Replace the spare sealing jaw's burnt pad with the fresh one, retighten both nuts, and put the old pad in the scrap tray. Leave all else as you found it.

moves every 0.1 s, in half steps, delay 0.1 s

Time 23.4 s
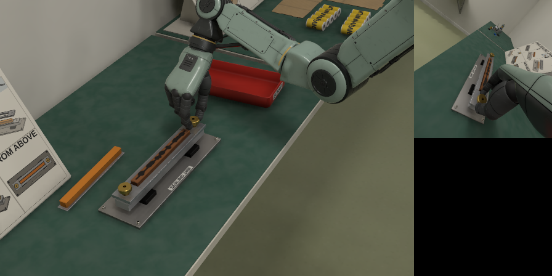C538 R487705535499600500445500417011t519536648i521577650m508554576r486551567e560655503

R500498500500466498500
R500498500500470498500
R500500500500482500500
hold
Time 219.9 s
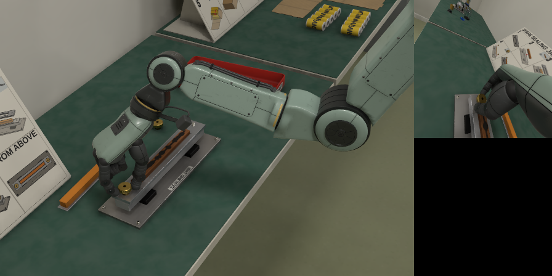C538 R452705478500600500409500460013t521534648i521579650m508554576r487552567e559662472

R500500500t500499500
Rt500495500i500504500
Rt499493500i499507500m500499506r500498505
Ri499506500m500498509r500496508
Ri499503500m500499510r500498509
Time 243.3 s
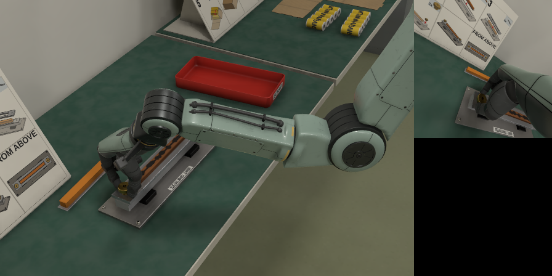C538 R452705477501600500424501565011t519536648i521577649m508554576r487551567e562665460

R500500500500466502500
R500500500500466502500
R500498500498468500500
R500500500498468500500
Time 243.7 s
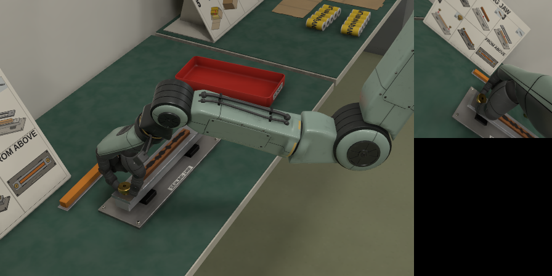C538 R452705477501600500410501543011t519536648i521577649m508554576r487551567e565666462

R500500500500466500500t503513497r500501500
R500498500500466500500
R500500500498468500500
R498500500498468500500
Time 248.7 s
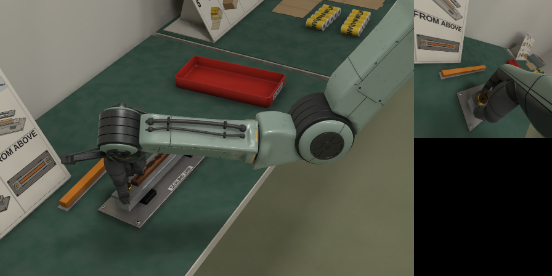C538 R452705477500600500495500600024t520526649i520586650m508552589r487548580e544654454

R500500500500512500500
R500498500
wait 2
Rt500503500i500498500
R500500502t500502500i500499500
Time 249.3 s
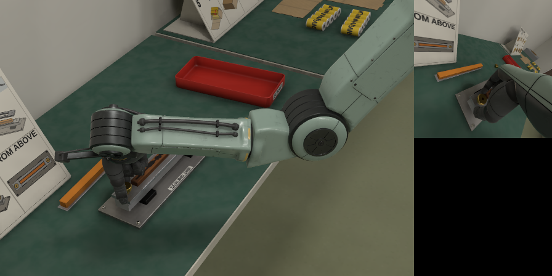C538 R452705477500600500500500600024t520527649i520586650m508552589r487548580e542653454

Rt500506499i500495499m500500498r500500498
Rt500501500i500499500m499500500r500500501
Rt500504500i500496500m500500501r500500501
Rt500506501i501494501r500500501
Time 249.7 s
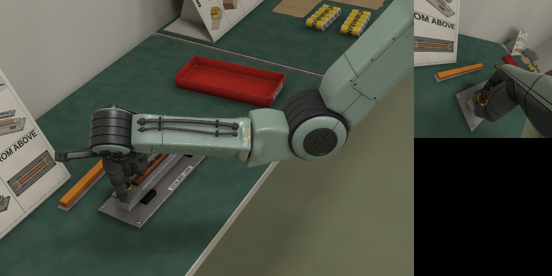C538 R452705477500600500500500600018t520531648i520583649m508552589r487548579e542653454

Rt500510500i501490500
Rt500500499i500498500
Rt500504498i500498499m500500498r500500498
Rt501510497i501492497m500499496r500500496
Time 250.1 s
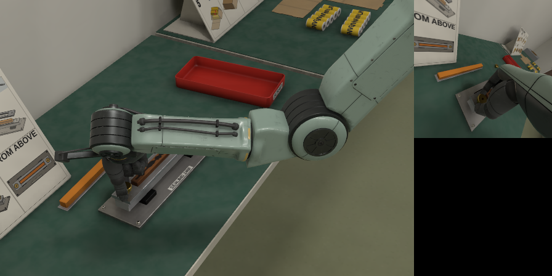C538 R452705477500600500500500600013t520534649i521578650m508552590r487548580e542653454

Rt501514497i501489497
Rm500500496r500500496
R502498500500498500500t501515496i502488497m500500496r500500497
R502498502500494500500m500500496r500500497
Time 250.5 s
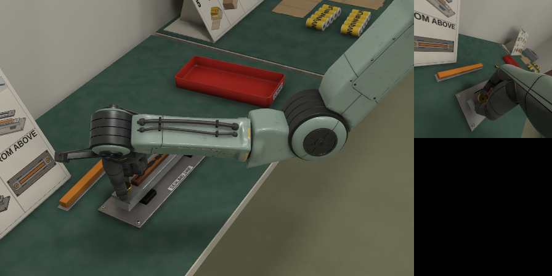C538 R452705477500600500500500600010t520535648i521577649m508552585r487548575e542653454

R502498502500490500500m500500496r500501497
R502498502500486500500m500500496r500501497
R502498502500480500500
R502498502500474500500m500500497r500501497
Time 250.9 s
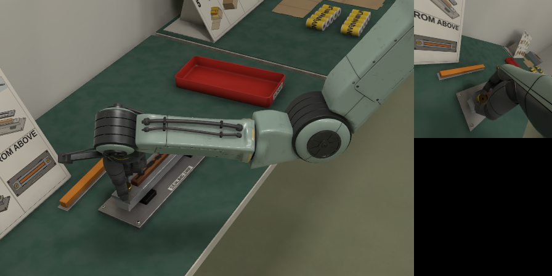C538 R452705477500600500491500600010t521535648i521577649m508552580r487549571e545655455

R502500502500472500500
R502500502500468500500m500501498r500501498
R500500502500466500500t499514496m500501498r500501498
R500500502500466500500
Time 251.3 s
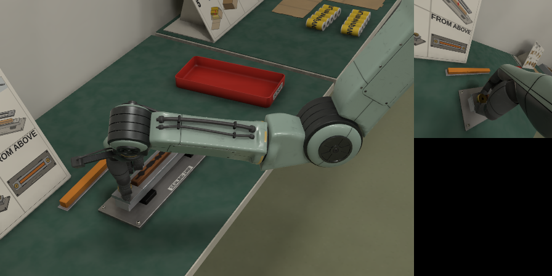C538 R452705477501600500469500595010t521535648i521577649m508553577r487550569e551659456

R500498502500466502500
R500498502500466502500
R502498502500466500500
R500498502500466500500
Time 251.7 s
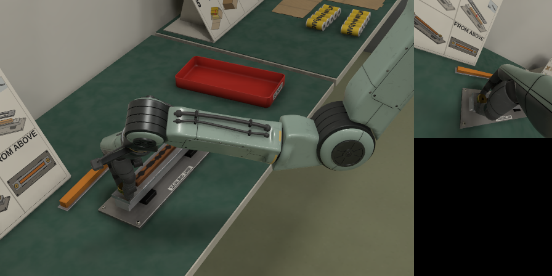C538 R452705477501600500446500584011t521535648i521577649m508553576r487551567e557662458

R500498502500466502500
R500498502500466502500
R500500502500466500500
R500500502500466500500
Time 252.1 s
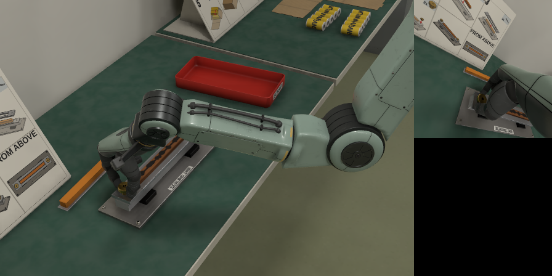C538 R452705477501600501426500567011t521535648i521577649m508553576r487551567e562665460

R500500502498466502500
R500498502498466502500
R500498502500466500500
R500498502500466500500
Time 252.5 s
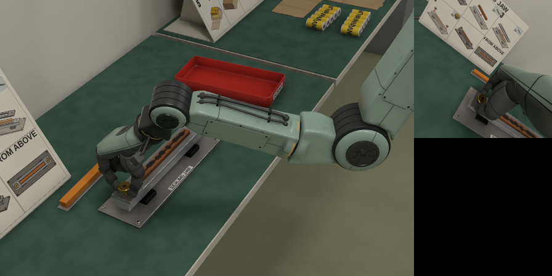C538 R452705477501600500411500546010t521535648i521577649m508553576r487551567e565666462

R500498502500466500500
R500498502500466500500
R500498502498466502500
R500498502498466502500
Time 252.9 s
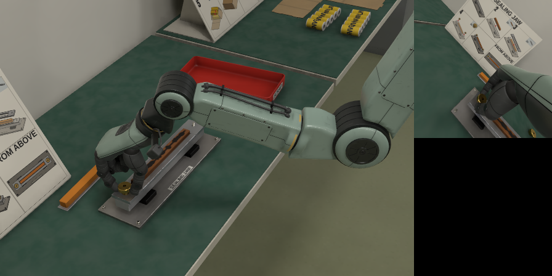C538 R452705477501600501402501522010t521536648i521577650m508553576r487551567e566666465

R500498502500466500500
R500498502500466500500
R500498502498466500500
R500500502498466500500
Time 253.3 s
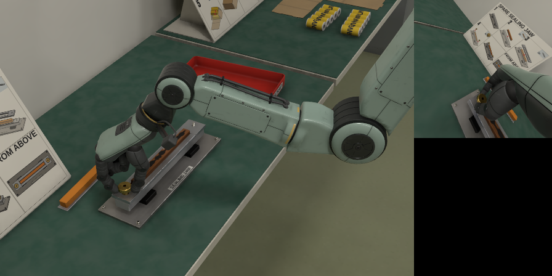C538 R452705477500600501400500496010t521536648i521577650m508553576r487551567e564665468

R500500502500466500500
R500498502500468500500
R500498502498472500500
R502500502498478500500
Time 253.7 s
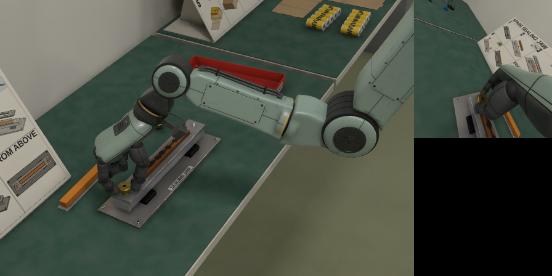C538 R452705477500600500404501472010t521536648i521577650m508553576r487551567e561664471

R502500502500482500500
R500498502500486500500
R500500502500490500500t498513497i502486496m500501500r500501500
R500500502
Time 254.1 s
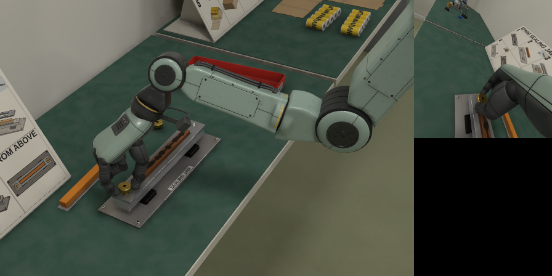C538 R452705477500600500408500461010t521536648i521577650m508553576r487551567e559663472

hold
hold
Rt499510497i502489497
Rt500504499i501496499
